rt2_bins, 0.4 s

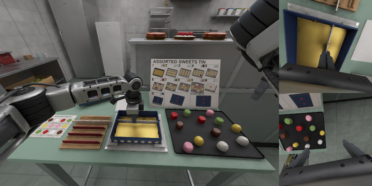R 382 -525 1070, 0 0 -100, 0 -100 0, 110. L 469 -18 900, 0 0 -100, 99 -14 0, 2. Base. Camera 129 -9 1275, 84 -9 -54, -10 -99 0

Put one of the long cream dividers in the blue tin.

0 128 128 128 128 128 128 0 128 128 122 128 128 128 255 128 128 128
